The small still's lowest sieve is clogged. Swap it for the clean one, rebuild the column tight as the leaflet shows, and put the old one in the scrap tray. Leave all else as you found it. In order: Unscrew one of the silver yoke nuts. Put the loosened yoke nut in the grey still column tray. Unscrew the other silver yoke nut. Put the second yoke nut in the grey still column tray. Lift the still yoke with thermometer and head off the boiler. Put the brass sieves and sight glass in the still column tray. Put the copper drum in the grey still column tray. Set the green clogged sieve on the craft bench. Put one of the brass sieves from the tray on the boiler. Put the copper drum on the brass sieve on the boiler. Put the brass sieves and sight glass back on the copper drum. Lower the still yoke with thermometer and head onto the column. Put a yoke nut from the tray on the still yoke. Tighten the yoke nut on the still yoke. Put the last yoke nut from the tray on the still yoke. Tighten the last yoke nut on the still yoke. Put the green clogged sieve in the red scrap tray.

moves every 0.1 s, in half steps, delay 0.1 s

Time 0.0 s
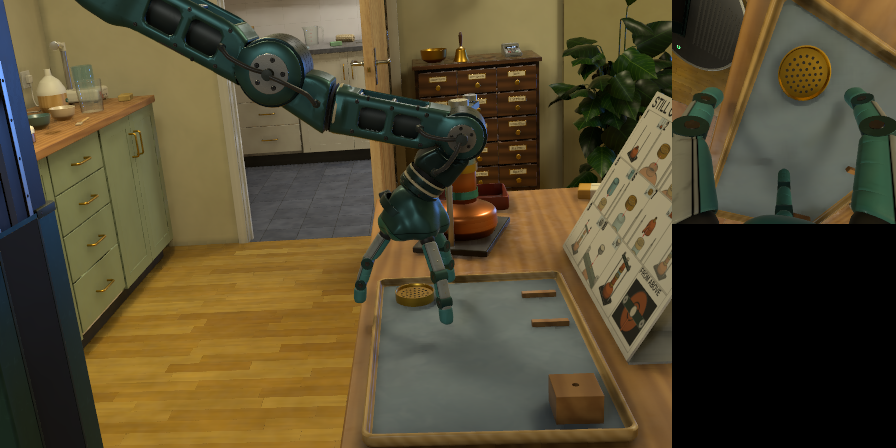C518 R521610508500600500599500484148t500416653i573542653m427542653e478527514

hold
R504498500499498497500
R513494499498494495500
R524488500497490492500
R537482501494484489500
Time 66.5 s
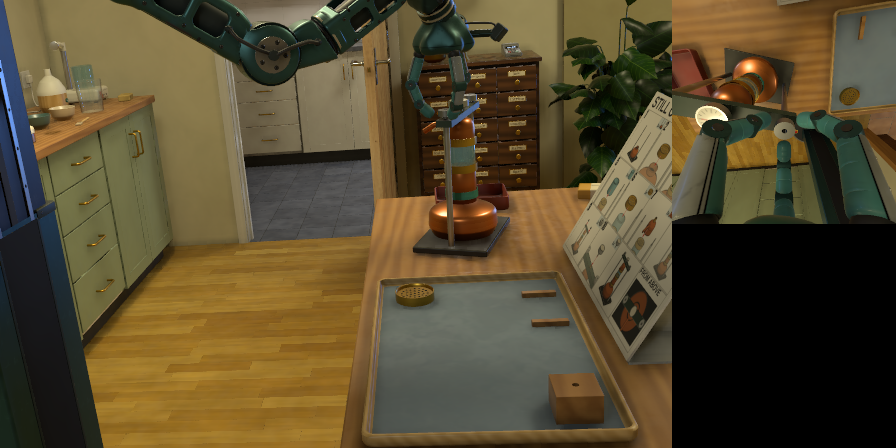C518 R542555575500600500424500435036t500474652i523513652m477513652e471524544

R500500500498528499500
hold
hold
hold
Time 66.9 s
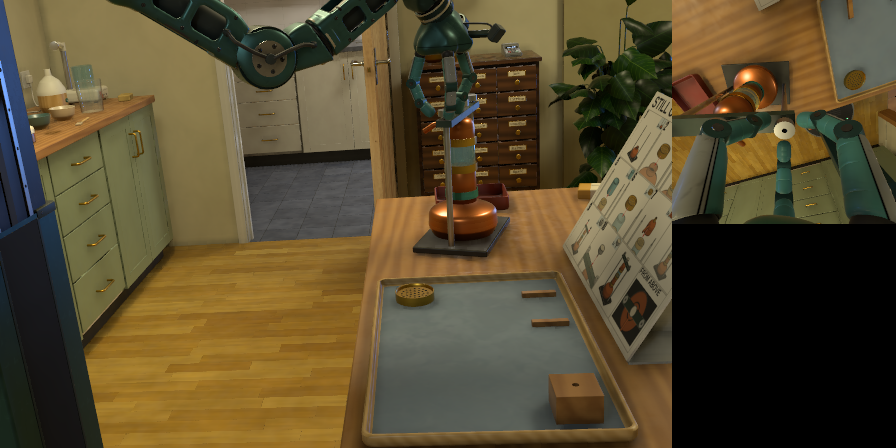C518 R542555575500600500417500445036t500474652i523513652m477513652e470525546

Rt500505500i496498500m504498500
hold
Rt500505500i496498500m504498500
Rt500505500i496497500m504498500
Rt500505500i496498500m504498500
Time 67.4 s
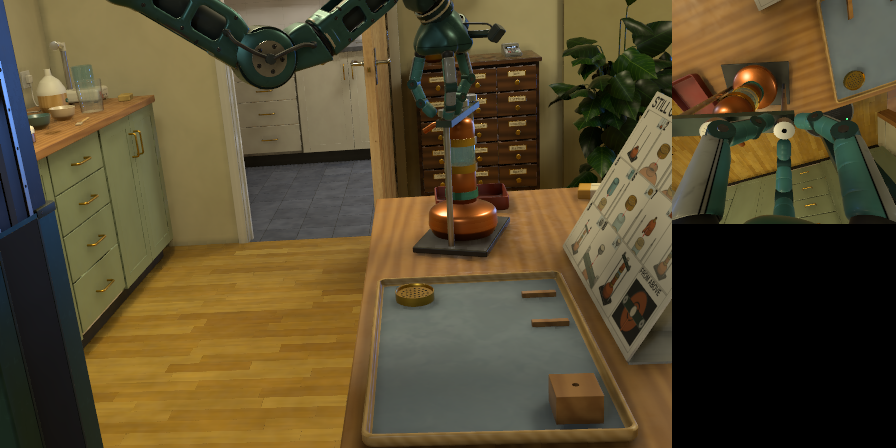C518 R542555575500600500417500444027t500479652i519511652m480511652e470525546

R500500500t500505500i496497500m504498500
Rt500499500i500500499m504498500
Rt500503498i496498498m502499499
Rt500508496i490494495m508495496
Rt500512495i487492494m511494494
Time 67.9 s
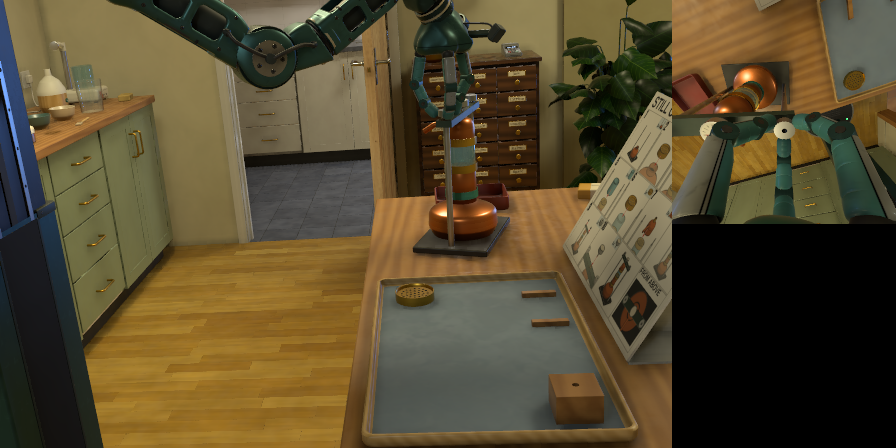C518 R542555575500600500417500444022t500481652i517510652m484509652e470525546

R500500500500492500500
R500500500501478498500t500510496
R500498500500460500500
R498498499500442500500
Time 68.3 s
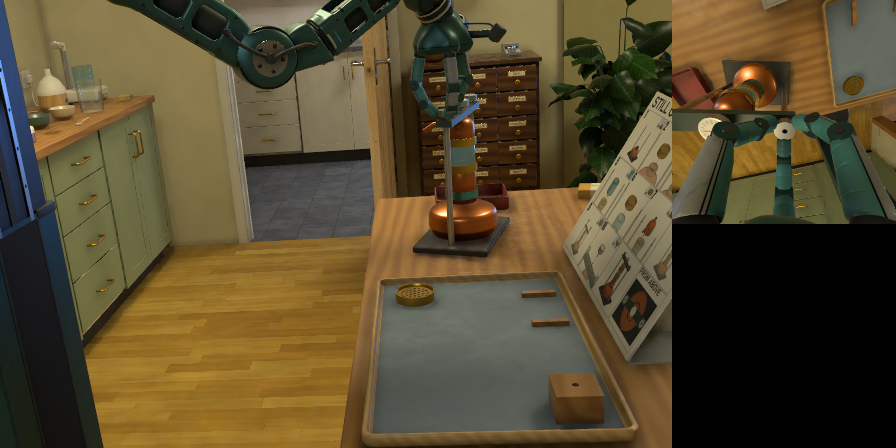C518 R542555575500600499430500429020t500482652i517510652m484509652e471524545

R500498500502432501500
R500498500502428501500
R498498499500428500500
R500498500500428500500
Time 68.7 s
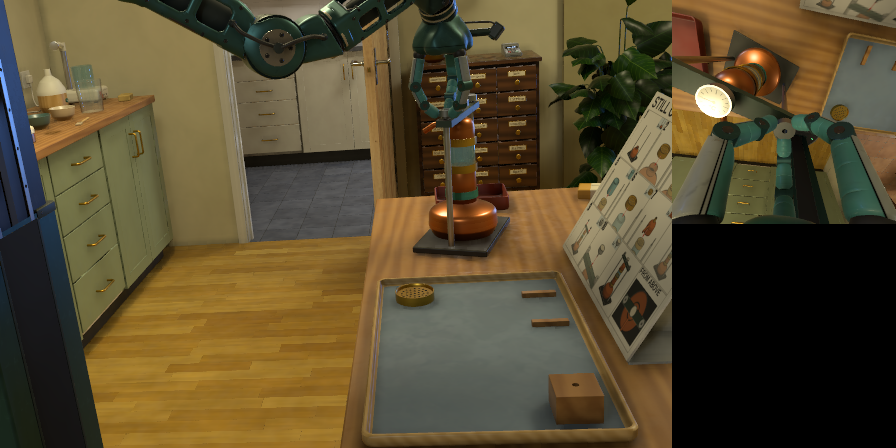C518 R542555575501600500474500403020t500482652i517510652m484509652e476519542

R500498500500428500500
R500498500502426501500
R500496500502426501500
R502496501500428500500
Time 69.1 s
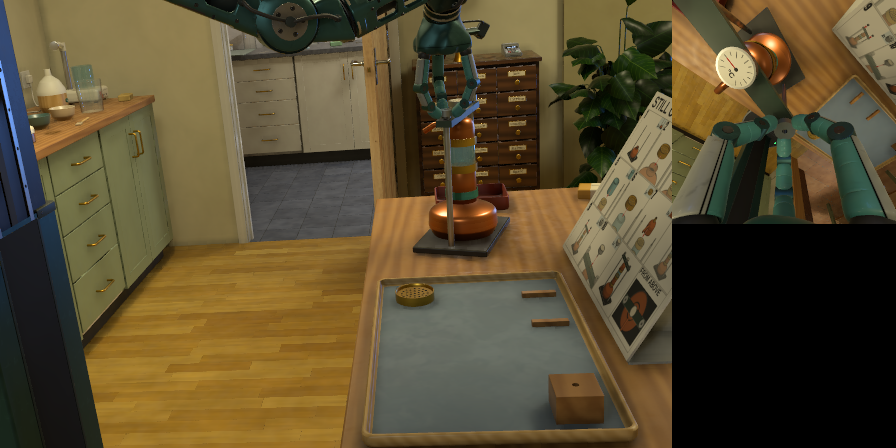C518 R542555574500600500520500402020t500482652i517510652m484509652e482509542

R502498501500436500500t500511495i486491493m512493494
R502496501500450500500t500512494i485491492m514492492
R500496500500468500500t500513494i484490491m516491491
R500498500500484500500i484490491
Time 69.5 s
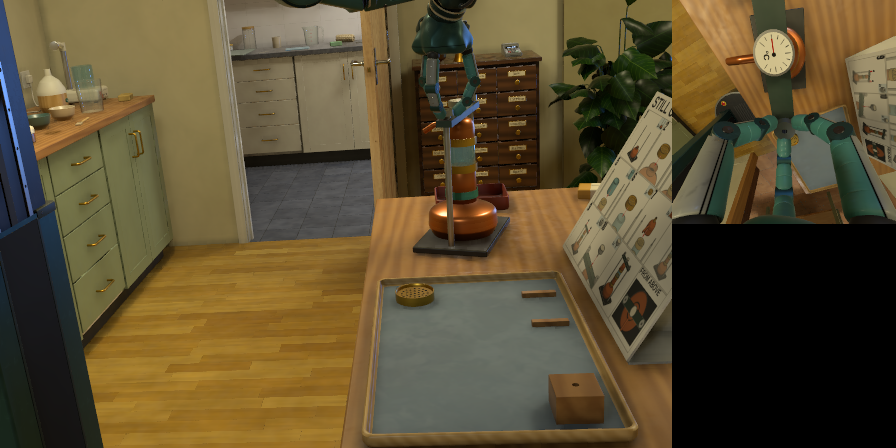C518 R542555574500600500554500416020t500482652i516509652m484509652e487494544

Ri484490491
Ri484490491
hold
Rt500507497i492495496m508495496
R499500502t500499500i499500500m501500500
Ri501500500m499500500
Rt500498500i501501500m499501500
